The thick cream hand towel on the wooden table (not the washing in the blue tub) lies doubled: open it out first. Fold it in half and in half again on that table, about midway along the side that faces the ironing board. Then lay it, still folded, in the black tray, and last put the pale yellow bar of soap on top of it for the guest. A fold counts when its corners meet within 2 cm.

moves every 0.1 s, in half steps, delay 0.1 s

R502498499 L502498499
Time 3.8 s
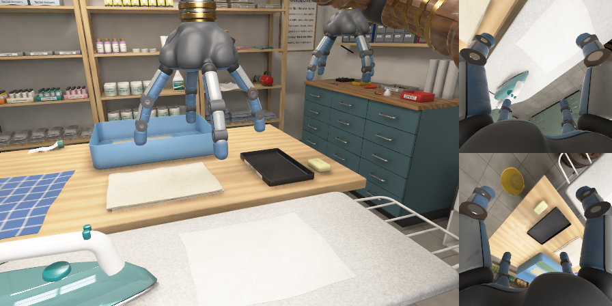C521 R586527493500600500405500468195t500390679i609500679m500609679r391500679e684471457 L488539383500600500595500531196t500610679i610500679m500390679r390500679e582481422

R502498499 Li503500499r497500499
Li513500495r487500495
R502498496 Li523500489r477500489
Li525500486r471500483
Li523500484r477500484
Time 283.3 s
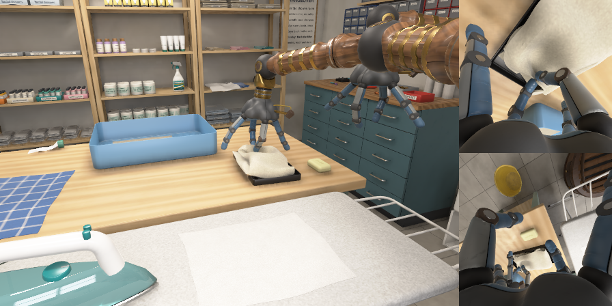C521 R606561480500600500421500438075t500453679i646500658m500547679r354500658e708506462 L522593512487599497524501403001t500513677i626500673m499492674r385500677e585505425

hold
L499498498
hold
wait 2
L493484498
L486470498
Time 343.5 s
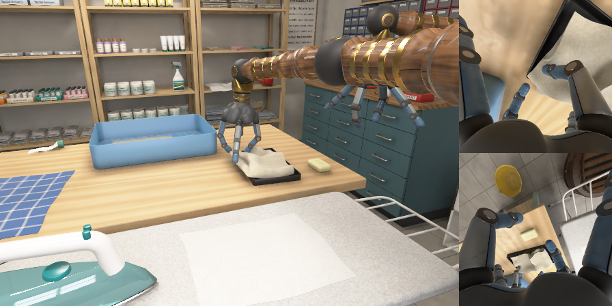C521 R606561480500600500421500438075t500453679i646500658m500547679r354500658e708505462 L507597518493600503599507490042t500531679i642500661m500469679r354500658e561512424

L504498492500500503500t500497499i503500497m500504499r500500501
L504498492t500492497i501500499m500510496r505500504e483504500
L505498494500500503500t500497500i504500496m500503500r501500500e476504498
Re496506501 L504496495498500504500t500497501m500502501r498500498e472510496
L505500494m500499503
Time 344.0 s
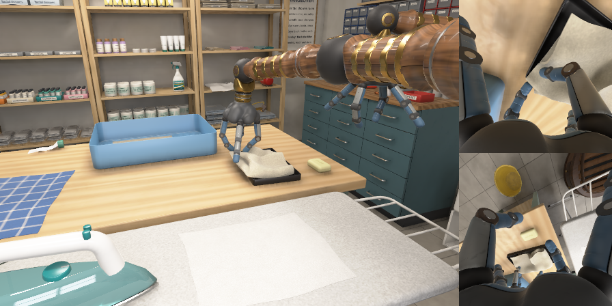C521 R606560480500600500421500438075t500453679i646500658m500547679r354500658e708504462 L507596518491600502599509490029t500525677i641500662m500476677r357500660e562511424

L504498495500500503500t500497501m500502501
L505494494501500504500t500496500m500504500
L506498491501500504500t500496500m500505500
L505498494501500504500t500495500m500505500
L502498493501500504500m500505500
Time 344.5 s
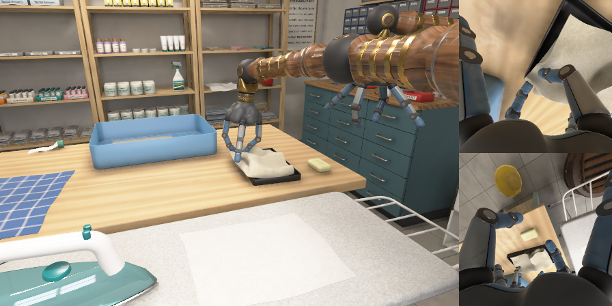C521 R606561480500600500421500438075t500453679i646500658m500547679r354500658e708505462 L508597518488599501599512490022t500520678i641500662m500479679r354500657e566511425

L504498495500500503500t500495498i504500496m500508496r502500502
Lt500487493i501500499m500519489r506500505
Lt500484490i496500503m500524485r507500506
Lt500486491i494500505m500520487r508500506
Lt500486491i494500505m500521486r508500506
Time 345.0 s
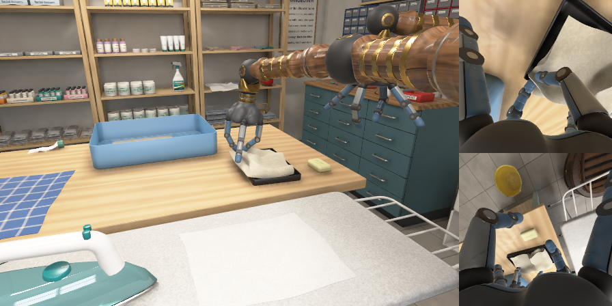C521 R606561480500600500421500438075t500453679i646500658m500547679r354500658e708505462 L509597518487599501599513490003t500512675i637500666m500490674r359500662e568511425

Lt500485491i496500503m500522485r508500506
Li497500502r508500505
L500496493i497500502r508500505
L498492491t500485490r508500505
L496488491i498500501r508500505
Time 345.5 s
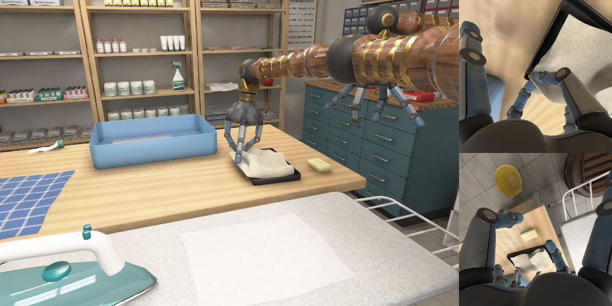C521 R606561480500600500421500438075t500453679i646500658m500547679r354500658e708505462 L509596517487599501599513490002t500511676i630500670m500490674r371500670e568511425

L494486489i498500501r509500505
L493484488i498500501r509500504
L496488491i496500502r507500504
Li496500502r505500502
Li496500502
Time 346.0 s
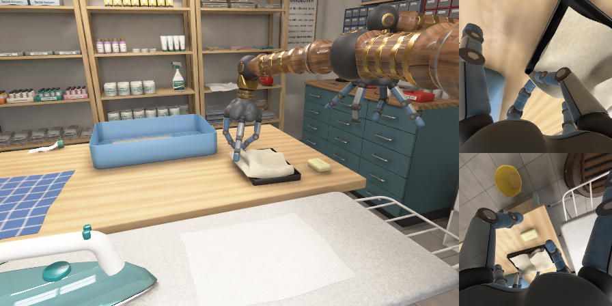C521 R606561480500600500421500438075t500453679i646500658m500547679r354500658e708505462 L507593516487599501599513490002t500512676i626500673m500490674r382500676e570509425

Li496500502
Li496500502
Li496500502
Li496500502
L500498497
Li497500501
hold
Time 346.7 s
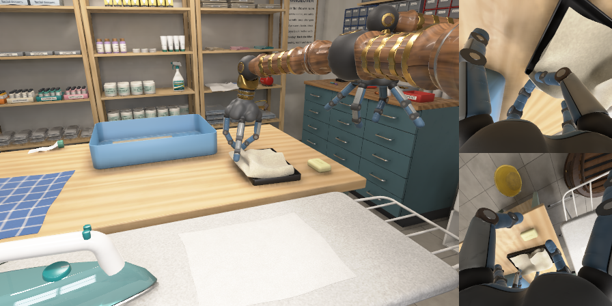C521 R606561480500600500421500438075t500453679i646500658m500547679r354500658e708505462 L507594517487599501599513490002t500512676i618500676m500490674r385500677e569509425

hold
Li499500500
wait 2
L499498488
L500498483
L501496479
L503496478
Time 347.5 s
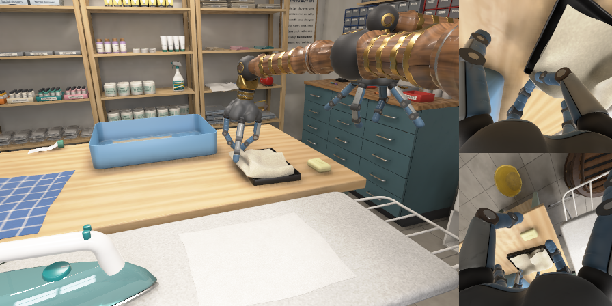C521 R606561480500600500421500438075t500453679i646500658m500547679r354500658e708505462 L507594515487599501599513490002t500512676i616500677m500490674r385500677e571509425

L501496479
L501498482
L500498480
L501498482
L502496486
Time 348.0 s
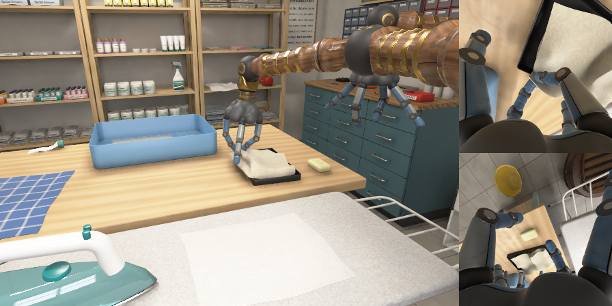C521 R606561480500600500421500438075t500453679i646500658m500547679r354500658e708505462 L507594510487599501599513490002t500512676i616500677m500490674r385500677e579507425

hold
hold
hold
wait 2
L499498498
hold
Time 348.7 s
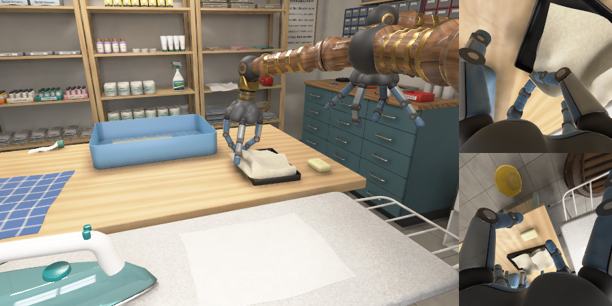C521 R606561480500600500421500438075t500453679i646500658m500547679r354500658e708505462 L508593509487599501599513490002t500512676i616500677m500490674r385500677e580506425

hold
L500492497
L502484499
Re497504500 L504478499e484492499
L504478499
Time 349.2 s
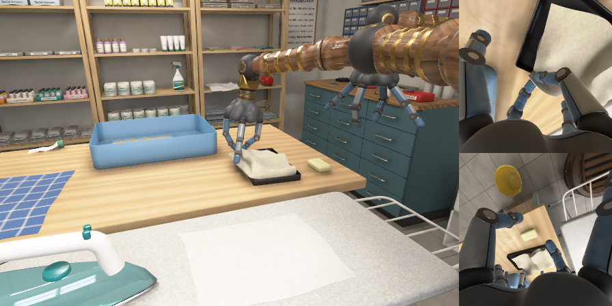C521 R606561480500600500421500438075t500453679i646500658m500547679r354500658e708505462 L508592510487599501599513490002t500512676i616500677m500490674r385500677e580506425

L503478500
L503482500
L503490498
hold
hold
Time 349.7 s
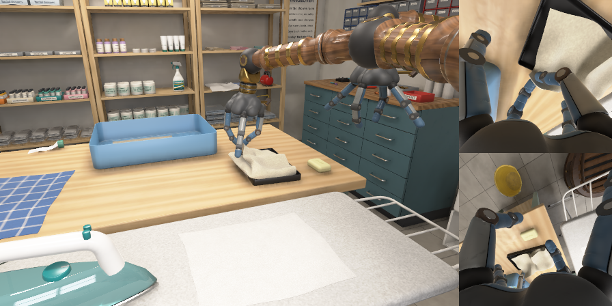C521 R606561480500600500421500438075t500453679i646500658m500547679r354500658e708505462 L509587510487599501599513490002t500512676i616500677m500490674r385500677e580503425

hold
hold
hold
hold
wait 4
L496498491
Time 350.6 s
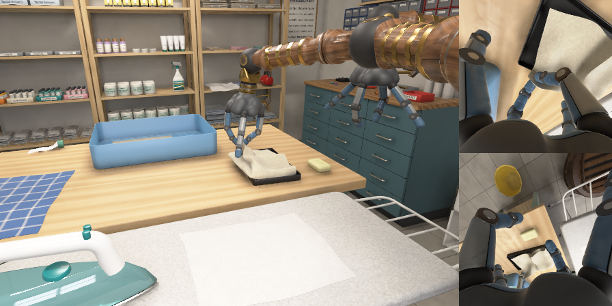C521 R606561480500600500421500438075t500453679i646500658m500547679r354500658e708505462 L509587510487599501599513490002t500511676i616500677m499490674r385500677e580503425

L492500486
L491502484
L492502483
L494502485
L492500486
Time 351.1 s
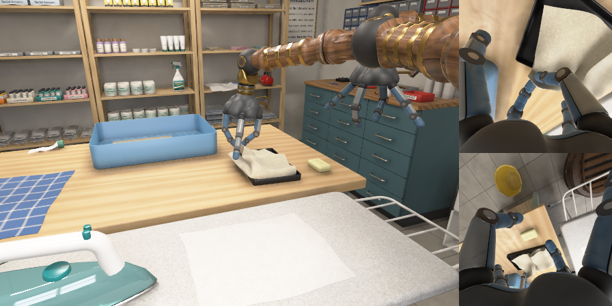C521 R606561480500600500421500438075t500453679i646500658m500547679r354500658e708505462 L507588507487599501599513490002t500512676i616500677m499490674r385500677e582503425

L494500489
hold
hold
hold
L500506500
L501514502
